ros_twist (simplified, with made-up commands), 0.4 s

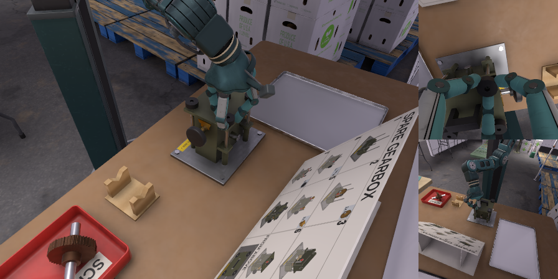R 255 -431 161, 0 0 -100, -100 -1 0, 24, tips 0 -22 151, 17 10 150, -18 10 151. Base. Camera 120 -893 571, 14 69 -70, 98 -19 1

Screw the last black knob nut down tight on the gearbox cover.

twist: {linear: {x: 0.001, y: -0.002, z: 0.000}, angular: {x: 0.00, y: 0.00, z: 0.00}}
gripper: {position: 0.027}
thumb: {thumb_x: 0.000, thumb_y: -0.045, thumb_z: 0.018}
index: {index_x: 0.051, index_y: 0.031, index_z: 0.028}
middle: {middle_x: -0.049, middle_y: 0.025, middle_z: 0.025}
cmd_vel: {linear: {x: 0.000, y: 0.000}, angular: {z: 0.000}}
